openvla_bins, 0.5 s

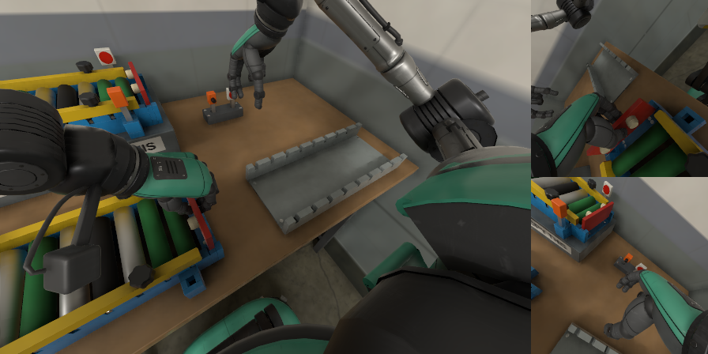R -41 -178 426, -4 79 61, -60 -51 62, 71, tips 15 4 124, 24 89 126, 6 89 125, -10 40 66, -21 39 60. L -127 55 342, -19 50 84, -89 27 -36, 4, tips 15 -38 124, 21 -57 125, 4 -57 125, -12 -55 121, -27 -54 109. Base. Head -32 42. Camera 1246, 9 -63 -77

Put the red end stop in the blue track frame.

128 128 128 128 128 128 188 128 128 128 128 128 128 128 128 128 128 128 128 128 128 128 127 129 130 124 130 126 0 128 128 128 128 128 128 128 128 128 128 128 128 128 128 128 128 128 128 128 128
